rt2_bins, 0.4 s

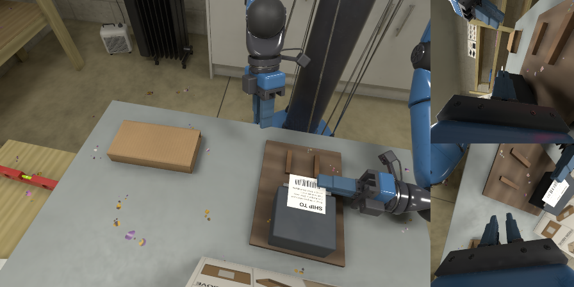R 438 -22 905, 29 23 -93, 52 78 36, 20. L 503 158 870, 30 -95 -1, -1 1 -100, 0. Base. Camera 839 113 1385, -48 -33 -81, -53 85 -3

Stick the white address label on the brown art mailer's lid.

0 128 128 128 128 128 128 201 129 128 132 128 128 128 254 128 128 128
